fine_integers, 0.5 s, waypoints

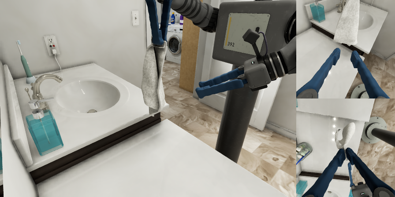R 574 41 1210, 0 0 -100, -91 -42 0, 3. L 495 157 1075, 48 -72 -50, -83 -56 0, 30. Camera 873 480 1301, -44 -76 -47, -86 51 -3
57395,4068,121028,26442,-16934,-8,255,49506,15696,107515,21014,-11155,12082,3050

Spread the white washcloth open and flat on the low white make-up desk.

57391,4076,121041,26446,-16928,-3,0,49506,15701,107516,21011,-11164,12097,3050
